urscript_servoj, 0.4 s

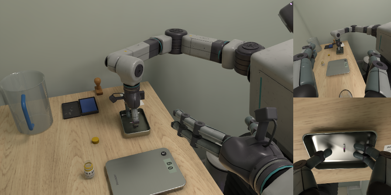R joints 94 65 -78 102 -92 95 -48, 533 -302 16, 0 0 -100, -8 -100 0, 50, tips 0 -33 135, 12 35 136, -12 35 137. L joints 64 36 -8 96 -57 90 -138, 498 172 365, -7 -98 -18, -98 10 -18, 126, tips 0 75 145, 12 -74 147, -12 -74 147. Torso joints 180. Camera 740 500 676, -26 -79 -55, -95 31 0
servoj([1.6481, 1.1259, -1.3673, 1.7786, -1.6090, 1.6631, -0.8436]) # right
rq_move(154) # right
set_thumb([0.000, -0.033, 0.135]) # right
set_index([0.012, 0.035, 0.136]) # right
set_middle([-0.012, 0.035, 0.137]) # right
servoj([1.1253, 0.6307, -0.1433, 1.6829, -0.9998, 1.5749, -2.4138]) # left
rq_move(0) # left
set_thumb([0.000, 0.075, 0.145]) # left
set_index([0.012, -0.074, 0.147]) # left
set_middle([-0.012, -0.074, 0.147]) # left
set_torso([0.180])

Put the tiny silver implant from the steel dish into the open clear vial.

servoj([1.6272, 1.1283, -1.3754, 1.7784, -1.6231, 1.6394, -0.8477]) # right
rq_move(172) # right
set_thumb([0.000, -0.027, 0.131]) # right
set_index([0.012, 0.027, 0.131]) # right
set_middle([-0.012, 0.027, 0.131]) # right
servoj([1.1260, 0.6303, -0.1443, 1.6817, -1.0003, 1.5749, -2.4141]) # left
